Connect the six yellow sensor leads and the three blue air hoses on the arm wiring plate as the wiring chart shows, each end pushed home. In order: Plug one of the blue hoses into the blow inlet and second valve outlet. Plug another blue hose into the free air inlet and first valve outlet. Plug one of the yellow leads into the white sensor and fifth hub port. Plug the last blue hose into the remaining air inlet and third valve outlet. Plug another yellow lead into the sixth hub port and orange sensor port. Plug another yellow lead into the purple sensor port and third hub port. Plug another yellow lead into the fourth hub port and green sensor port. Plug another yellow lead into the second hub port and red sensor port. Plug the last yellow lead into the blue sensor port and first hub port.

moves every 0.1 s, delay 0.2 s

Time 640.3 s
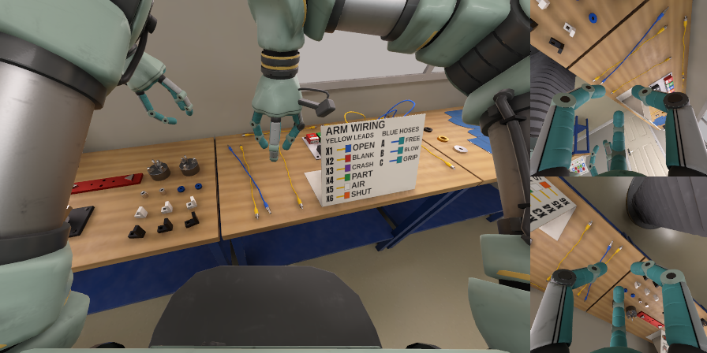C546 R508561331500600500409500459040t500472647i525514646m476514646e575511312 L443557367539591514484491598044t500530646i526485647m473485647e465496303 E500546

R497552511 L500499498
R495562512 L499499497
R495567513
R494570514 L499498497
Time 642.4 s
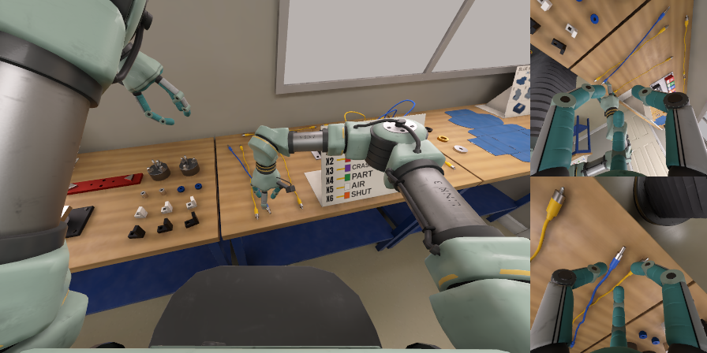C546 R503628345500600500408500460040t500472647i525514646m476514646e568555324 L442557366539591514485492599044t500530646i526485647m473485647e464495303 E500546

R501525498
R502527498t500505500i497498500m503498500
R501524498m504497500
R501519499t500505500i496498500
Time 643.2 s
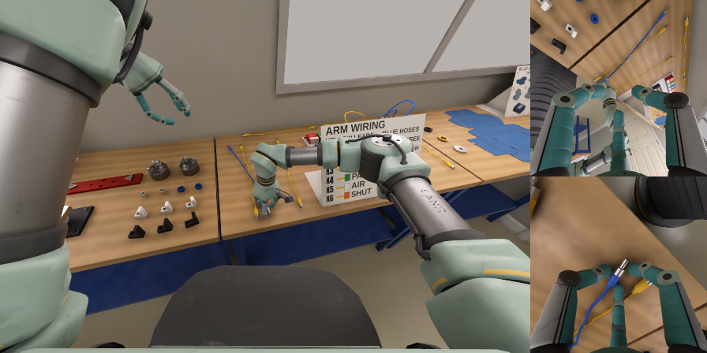C546 R503640346501600501408501460026t500481647i519511646m482511646e567563323 L442557366539591514485491599044t500530646i526485647m473485647e464495303 E500546

Rt500505500i496498500m504497500
Rt500503500i496498500m504497500
R499503497t500502499i500499500m501499500
Rt500510495i490493495m511493494
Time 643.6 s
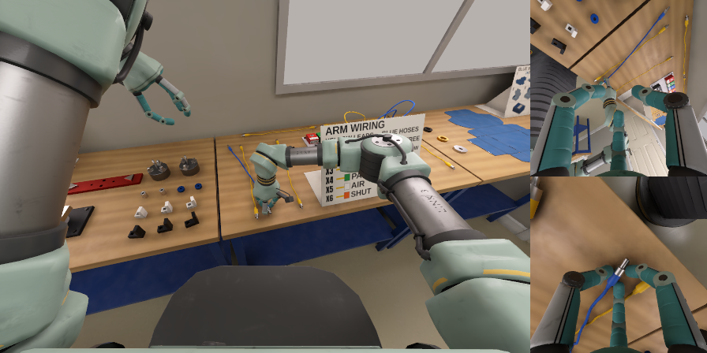C546 R503640346501600501408501460020t500483647i516510647m485510647e567563324 L442557366539591514485491599044t500530646i526485647m473485647e463495303 E500546

Rt500519490i480487487m521487486
Rt500525486i474484481m527484480
Rt500523487i480486484m520485484
Rt500524487
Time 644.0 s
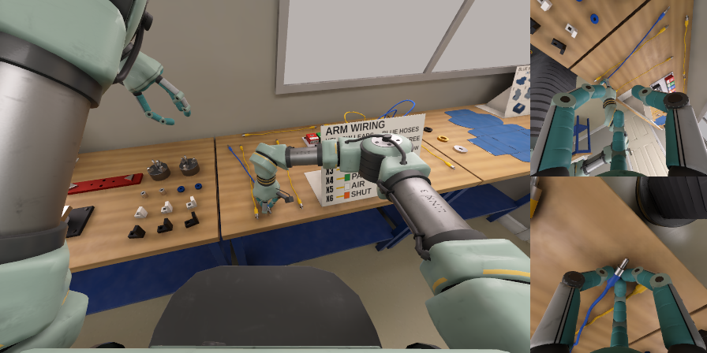C546 R503641346501600501408501460007t500484646i506507642m495507642e567563323 L442557366539591514485492599044t500530646i526485647m473485647e464495303 E500546

Rt500523487
R499501497
R499497498
R498492499
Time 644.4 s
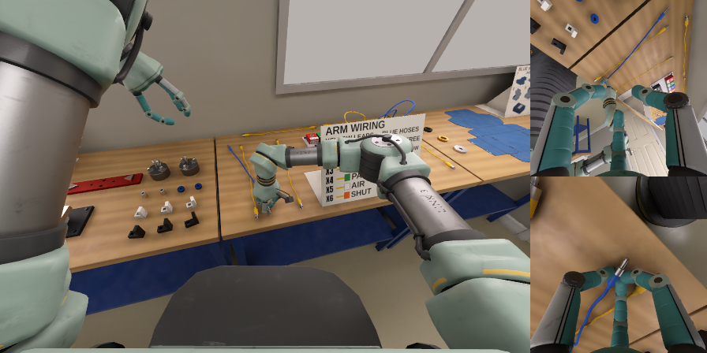C546 R503641346501600501408501460007t500485646i506508642m495508642e567563323 L442557366539591514485492599044t500530646i526485647m473485647e464495303 E500546

R497482501
R497472503
R497466504
R497466505
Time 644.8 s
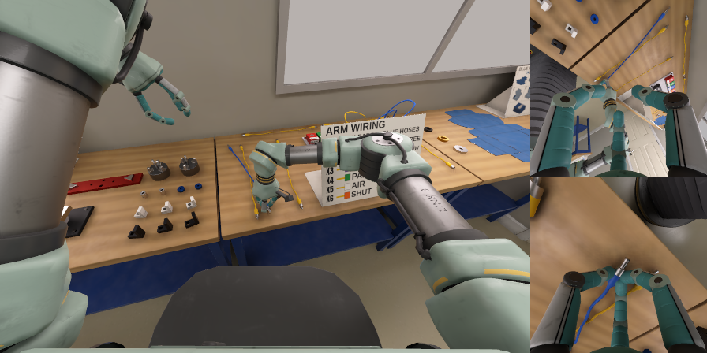C546 R502637346501600500408501460007t500485646i506508642m495508642e567560323 L442557366539591514485492599044t500530646i526485647m473485647e464495302 E500546

R497471504
R498478503
R499486501 L500499499
hold
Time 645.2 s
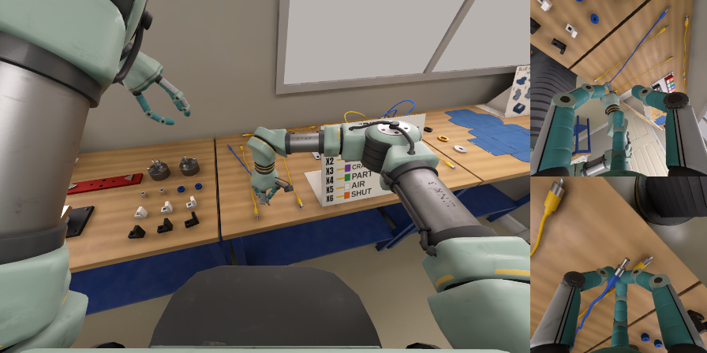C546 R502628348501600500408501460007t500485646i506508642m495508642e566555324 L442557366539591514485491599044t500530646i526485647m473485647e464495303 E500546

hold
hold
hold
R501491499501498501500
R502482498502497502500
